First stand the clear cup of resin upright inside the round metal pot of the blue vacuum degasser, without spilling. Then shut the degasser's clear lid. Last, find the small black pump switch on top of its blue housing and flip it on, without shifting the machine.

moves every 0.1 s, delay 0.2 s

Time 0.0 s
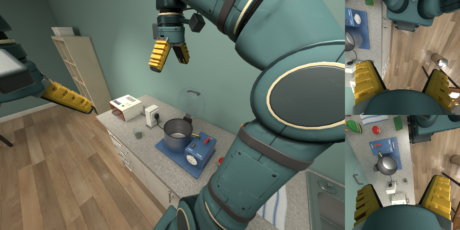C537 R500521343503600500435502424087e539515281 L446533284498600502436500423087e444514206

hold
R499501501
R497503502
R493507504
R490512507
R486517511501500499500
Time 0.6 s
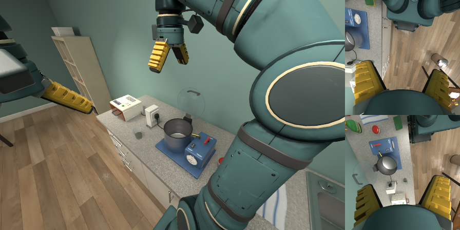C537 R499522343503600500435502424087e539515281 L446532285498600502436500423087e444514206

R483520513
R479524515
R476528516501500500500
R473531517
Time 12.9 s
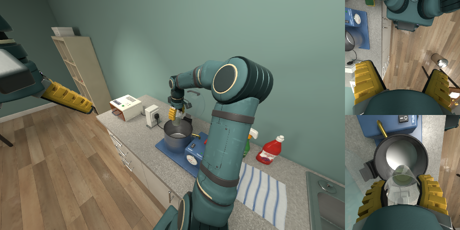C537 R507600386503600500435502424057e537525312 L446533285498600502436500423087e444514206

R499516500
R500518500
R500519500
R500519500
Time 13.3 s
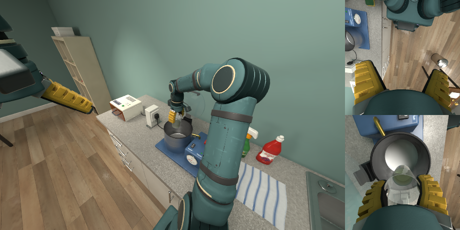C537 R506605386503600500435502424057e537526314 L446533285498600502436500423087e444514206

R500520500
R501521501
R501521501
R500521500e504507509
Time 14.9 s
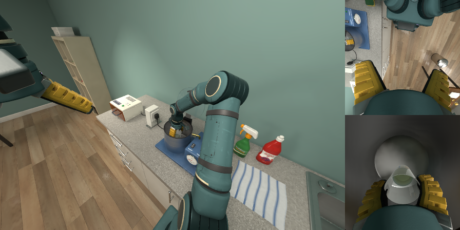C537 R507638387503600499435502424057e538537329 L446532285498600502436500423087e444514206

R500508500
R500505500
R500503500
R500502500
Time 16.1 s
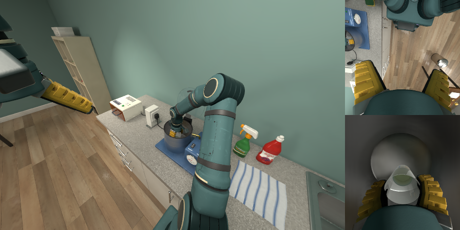C537 R507643387503600500435502424057e538539332 L446533285498600502436500423087e444514206

hold
hold
hold
hold
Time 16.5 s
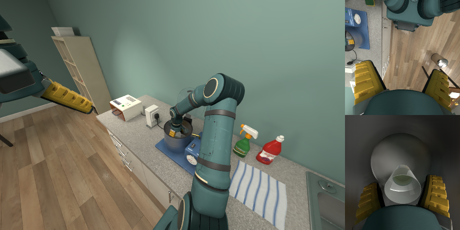C537 R507643387503600500435502424077e538539332 L446532285498600502436500423087e444514206

hold
hold
R500498500
R500495500
R500490500
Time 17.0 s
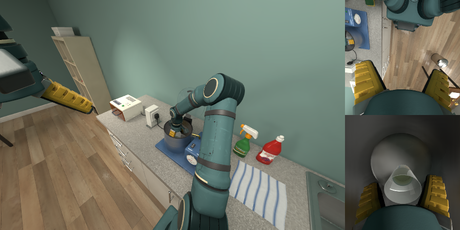C537 R507643387503600500435502424077e538539332 L446532285498600502436500423087e444514206

R500485500
R500480500
R500477500
R500473501
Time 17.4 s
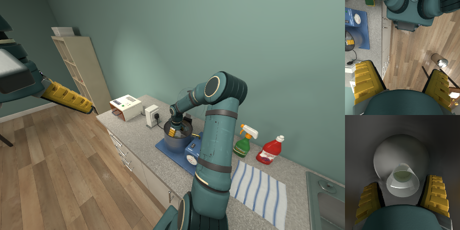C537 R507638387503600500435502424077e538537330 L446532285498600502436500423087e444514206

R500471501
R500468501
R500465500500500500491
R499463499
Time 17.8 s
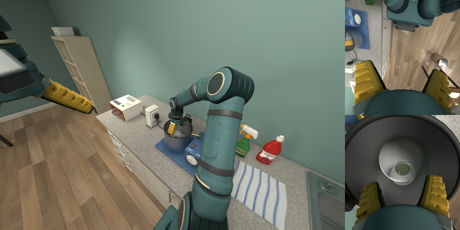C537 R507627387503600500435502424077e538533324 L446533285498600502436500423087e444514206

R500464499500500500483
R501464499501500501500
R501464500501500502489
R502464499502500503500
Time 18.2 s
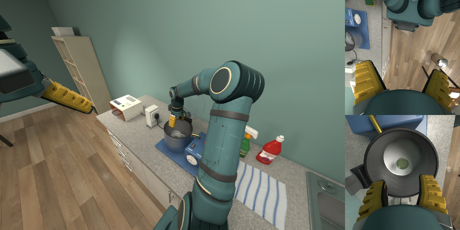C537 R507611387503600500435502424061e537528317 L446533285498600502436500423087e444514206

R503463499503500504490
R504462500504500505500
R503463502505500506490
R503463503505500507500
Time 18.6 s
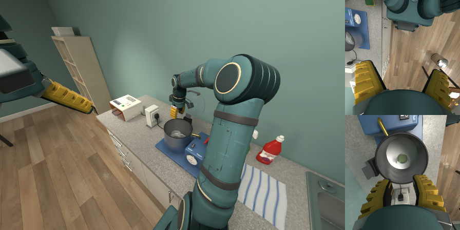C537 R508595386498600504435502424043e537523309 L446533285498600502436500423087e444514206

R504463503505500508489
R506464504504500509500
R507464506503500510494
R509466508502500512500
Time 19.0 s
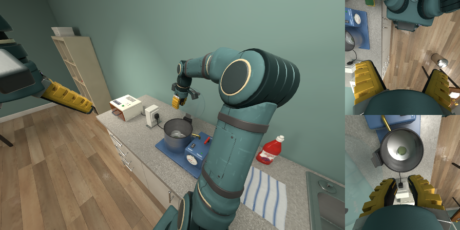C537 R509580387487598512435500424025e537520301 L446533285498600502436500423087e444514206

R512467510501501513500
R516470512500501513500
R520472514498501514500
R523478516497502514500
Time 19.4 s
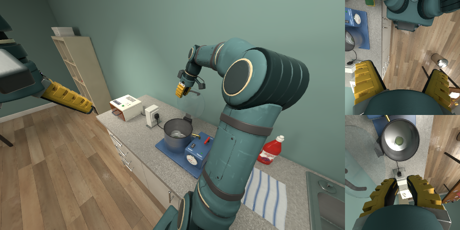C537 R514565391471595514435491425021e537519299 L446533285498600502436500423087e444514206

R524483518497502513500
R526488519496502512500
R526492520495501511500
R527496522494501510500e516525535
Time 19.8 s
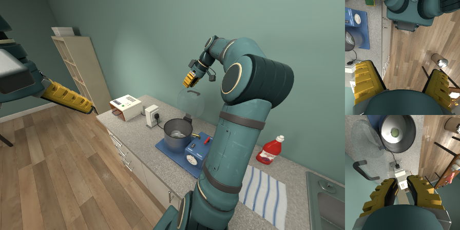C537 R524557397453588512436476427021e539522306 L446533285498600503436500423087e444514205

R528500523494501509500e519530537
R529505522494501507500
R526509519494501506500
R523513517495501504500
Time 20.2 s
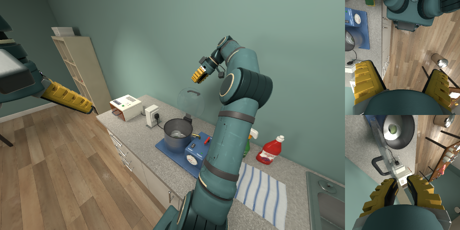C537 R535555406442581505440461430021e545532320 L446533285498600503436500423087e444514205

R521516515496500503500
R515520513497500503500
R508522510497500502500
R501520506
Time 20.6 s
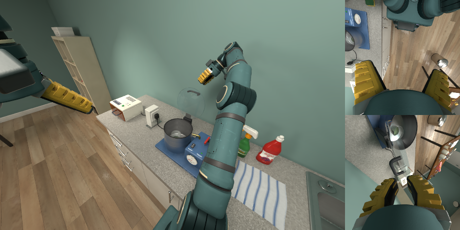C537 R545561413437578500442454433021e550546334 L446532285498600503436500423087e444514205

R496517504
R494514502500500500500
R494511501
R495507500
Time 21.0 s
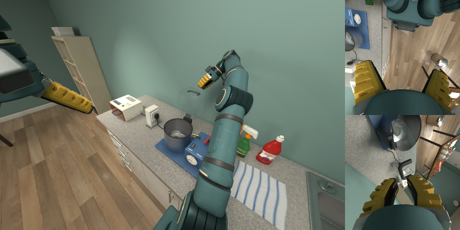C537 R545569416436577499443451434021e552551337 L446532285498600502436500423087e444514206

R496504499
hold
hold
hold
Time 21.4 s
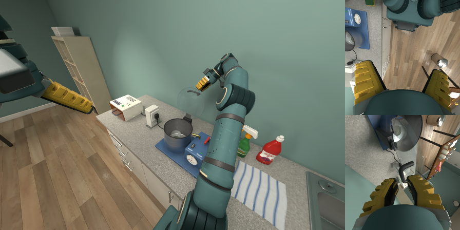C537 R543572416436577499443451434021e551549335 L446532285498600502436500423087e444514206

R499501501
R498502500
R496505500
R495506500
R493507500
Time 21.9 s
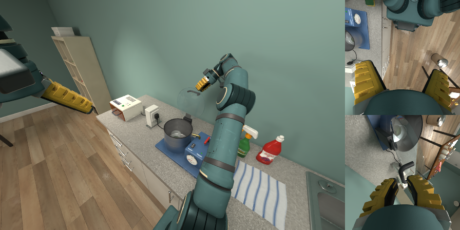C537 R542572416436577499443451434021e551548335 L446532285498600502436500423087e444514206

R493507500
R493508499
R493508500
R493508500
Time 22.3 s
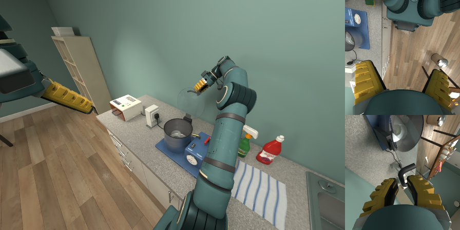C537 R540575416436577499443451434021e551547334 L446532285498600502436500423087e444514206

R492508501
R493507500
R495505500
R497505500
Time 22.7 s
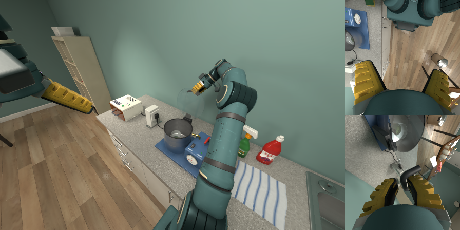C537 R537579416436577499443451434021e550545333 L446532285498600502436500423087e444514206

R497505501
hold
hold
R497504500500500500487
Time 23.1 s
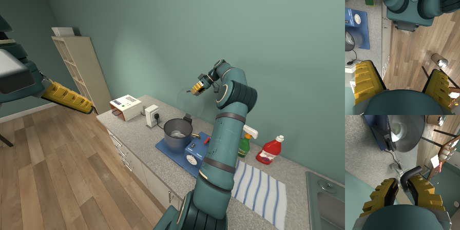C537 R536579416436577499443451434021e550545333 L446532285498600503436500423087e444514206

R497503499
R497502499
R497501499
R497500499
R498501499
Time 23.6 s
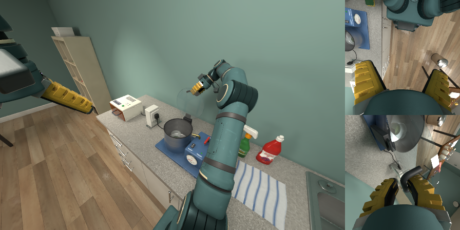C537 R535579415436577499443451434020e550544332 L446532285498600503436500423087e444514206

hold
hold
hold
R498501500500501499500
R497501499500500498500
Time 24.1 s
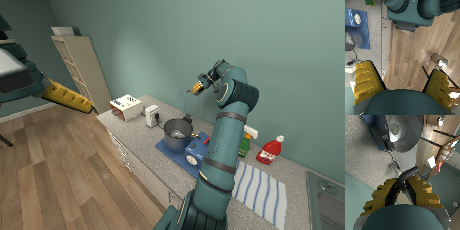C537 R535578415436577498444451433011e550543332 L446532285498600502436500423087e444514206

R495500496499500497500
R493499494499499495500
R492499492500498494497
R490499491500498493500
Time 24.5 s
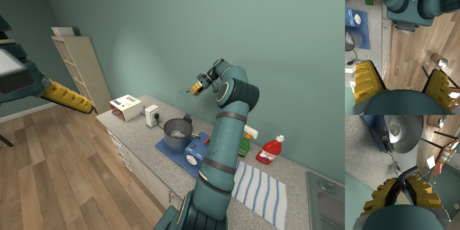C537 R534578413438578498443453433010e549542331 L446532285498600502436500423087e444514206

R490499489499498492504
R489499488499498491500
R489500487499497490490
R489501487499497490500
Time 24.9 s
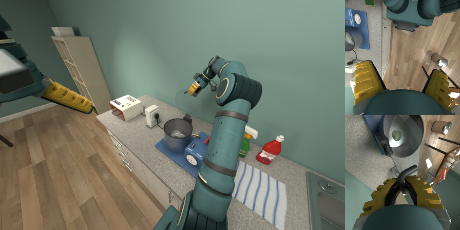C537 R530577409447585497440460430011e546537327 L446532285498600502436500423087e444514206

R490502487499498491500
R490503488499498491497
R490504487500498491500
R490506487500498491500
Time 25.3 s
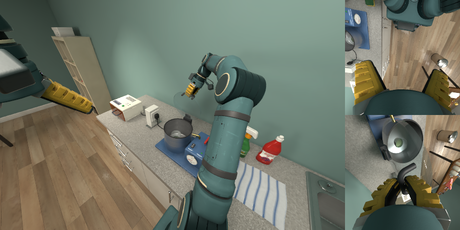C537 R526576404459591495438468428009e543532322 L446532285498600502436500423087e445514206

R490506487500498491500
R490507488500499491500
R490506488501499491500
R490506488501499492500
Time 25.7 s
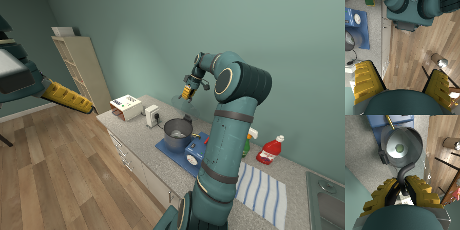C537 R521577398471596495437477426010e540528316 L446533285498600502436500423087e445514206

R490507488501499492500
R491507488502499492497
R491508488502500493500
R491509488502500494500
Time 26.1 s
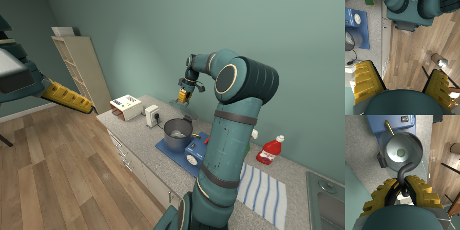C537 R516579393483598497436487425010e538524311 L446532285498600502436500423087e445514206

R492509489502500494500
R493509490503500494500
R494509491503500495500
R495508492502499496500
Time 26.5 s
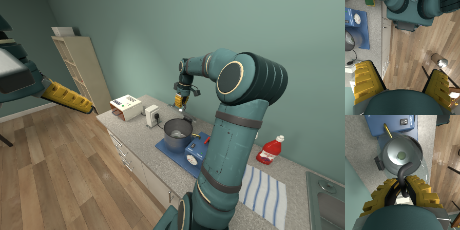C537 R512582388492600501435496424010e537522306 L446532285498600502436500423087e445514206

R496507493502500496500
R497506495502500497500
R498504496
R500503498500500499500
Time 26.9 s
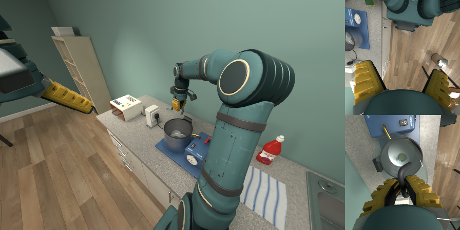C537 R509585384498600506435503424010e537520303 L446533285498600502436500423087e445514206

R501501499
hold
R502500500500500500500
hold
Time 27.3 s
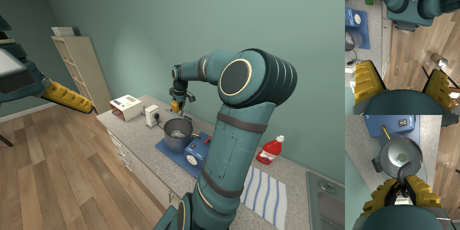C537 R508586383499600506435504424010e536520302 L446533285498600502436500423087e445514206

hold
R501500500
R500501499501500499500
R499503497502500498500
R498504496502500498500
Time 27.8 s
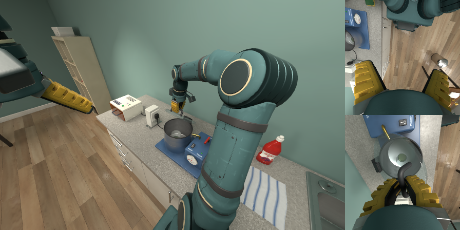C537 R508586383499600507435505424010e536520301 L446532285498600502436500423087e445514206

R496506494503500497500
R495507493504500497500
R495508492504500496500
R494509492504500496500
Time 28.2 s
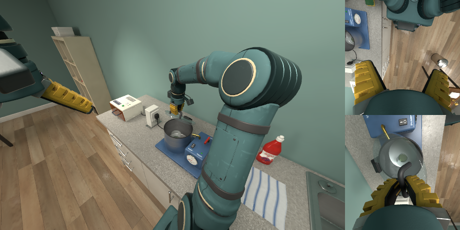C537 R506588381503599511435510425010e536519300 L446532285498600502436500423087e445514205

R494509492505500496500
R494509492505500496500
R495510492505500496500
R495511492505500496500
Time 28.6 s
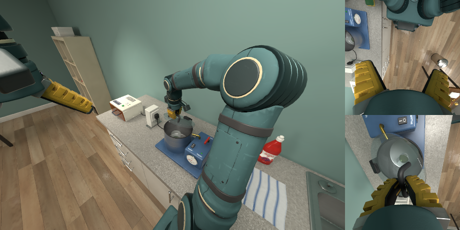C537 R504593378509598518436520426010e536518297 L446532285498600502436500423087e444514205

R495511493505500495500
R496511494504500495500
R496511494504500496500
R496512494505500496500
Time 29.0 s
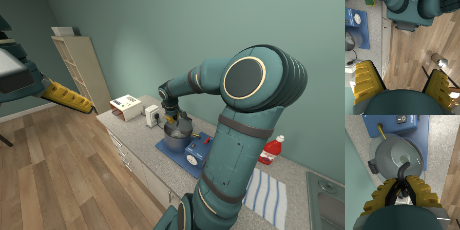C537 R501598375515595525438529428010e535518297 L446532285498600502436500423087e445514205

R496512494505500496500
R497511495504500496500
R498511496504500496500
R498511496504500497500
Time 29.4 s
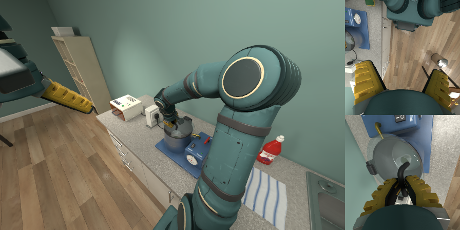C537 R500603373521592532439538430010e535518298 L446532285498600502436500423087e445514205

R498510496503500497500
R499509497503500497500
R499508497503500497500
R499507497503500497500
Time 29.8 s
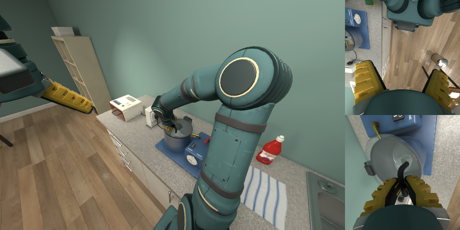C537 R499608371525589537442544432010e534519300 L446533284498600502436500423087e445514205

R499506497502500498500
R500505498502500498496
R500504498501500498497
R499505498
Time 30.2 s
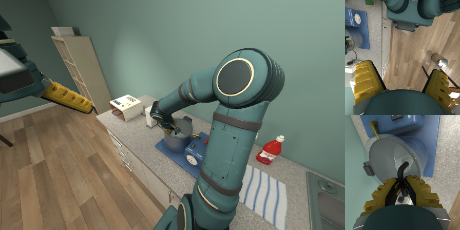C537 R498611371528587541443549434010e534520303 L446532285498600502436500423087e444514205

R500506498500500499506
R500506498500500499490
R500506498499500500497
hold
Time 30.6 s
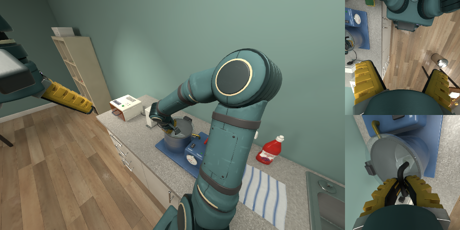C537 R498611371530585543444552436011e534520304 L446533285498600503436500423087e444514206

hold
R500505497499500500496
hold
hold
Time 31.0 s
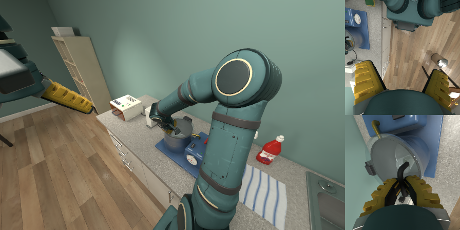C537 R498611371529585543444552436010e534520304 L446533285498600502436500423087e444514206

hold
R500504498498500500514
R500503499498500500512
R500498502
